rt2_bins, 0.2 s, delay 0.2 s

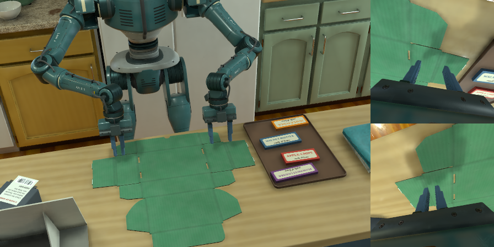R 557 -158 904, 27 -1 -96, 2 100 0, 16. L 564 201 903, 27 -1 -96, 2 100 0, 55. Base. Camera 1850 -114 1938, -80 12 -59, 18 98 -4

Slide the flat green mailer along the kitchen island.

0 128 128 118 128 128 128 255 127 128 118 128 128 128 127 128 128 128
